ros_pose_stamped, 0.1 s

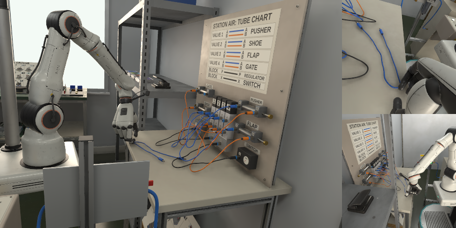R 475 125 868, 35 14 -93, -53 -79 -32, 10, tips 24 44 155, 25 89 157, 9 62 105, -14 57 94, -30 55 85. Base. Camera 73 -988 1311, 46 85 -24, 88 -46 8
pose: {position: {x: 0.4755, y: 0.1249, z: 0.8682}, orientation: {x: -0.934, y: 0.303, z: -0.145, w: 0.124}}
gripper: {position: 0.0099}
thumb: {thumb_x: 0.0242, thumb_y: 0.0444, thumb_z: 0.1547}
index: {index_x: 0.0246, index_y: 0.0893, index_z: 0.1569}
middle: {middle_x: 0.0089, middle_y: 0.0619, middle_z: 0.1052}
ring: {ring_x: -0.0144, ring_y: 0.0572, ring_z: 0.0936}
little: {little_x: -0.0304, little_y: 0.0551, little_z: 0.0846}
base: {forward: 0.0000, left: 0.0000, turn_left: 0.000}

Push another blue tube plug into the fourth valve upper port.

pose: {position: {x: 0.4802, y: 0.1510, z: 0.8667}, orientation: {x: -0.929, y: 0.316, z: -0.145, w: 0.128}}
gripper: {position: 0.0104}
index: {index_x: 0.0237, index_y: 0.0892, index_z: 0.1567}
middle: {middle_x: 0.0087, middle_y: 0.0614, middle_z: 0.1052}
ring: {ring_x: -0.0145, ring_y: 0.0579, ring_z: 0.0928}
little: {little_x: -0.0300, little_y: 0.0553, little_z: 0.0842}
